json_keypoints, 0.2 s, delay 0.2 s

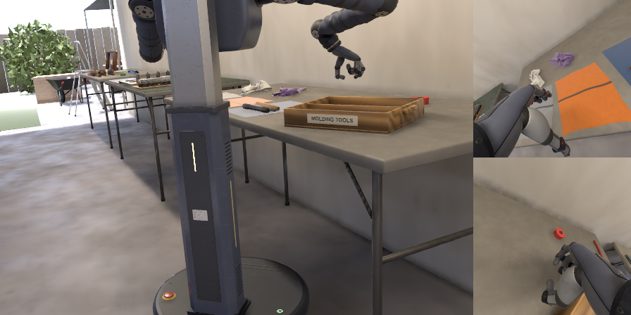R 512 -350 905, 0 0 -100, 25 -97 0, 19, tips 17 23 106, 17 70 108, 6 44 74, -10 40 66, -22 39 59. L 671 350 1022, 0 0 -100, -86 50 0, 96, tips 15 12 123, 21 -106 124, 4 -106 125, -13 -107 122, -28 -104 102. Base. Camera -1280 -552 1086, 90 35 -25, 34 -94 -8
{"right": {"points": [511.4, -350.9, 1025.3, 507.0, -331.5, 905.3, 516.6, -369.1, 905.2], "thumb": [16.6, 23.1, 106.1], "index": [17.1, 70.1, 107.7], "middle": [6.4, 43.9, 73.9], "ring": [-10.0, 40.0, 66.1], "little": [-21.6, 38.9, 59.4]}, "left": {"points": [670.6, 350.2, 1142.2, 620.4, 379.3, 1022.1, 720.7, 321.0, 1022.2], "thumb": [15.0, 12.0, 123.1], "index": [21.1, -105.7, 124.2], "middle": [4.0, -106.2, 125.3], "ring": [-12.6, -106.9, 121.5], "little": [-28.2, -104.4, 102.2]}, "base": [0.0, 0.0, 0.000]}

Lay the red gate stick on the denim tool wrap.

{"right": {"points": [481.5, -433.4, 1024.9, 480.3, -414.5, 904.9, 484.0, -452.9, 905.0], "thumb": [16.7, 23.0, 106.1], "index": [16.3, 69.9, 107.0], "middle": [6.4, 43.9, 74.0], "ring": [-10.1, 39.9, 66.2], "little": [-21.4, 39.4, 58.9]}, "left": {"points": [670.6, 350.5, 1142.0, 620.4, 379.6, 1022.1, 720.7, 321.2, 1022.0]}, "base": [0.0, 0.0, 0.001]}
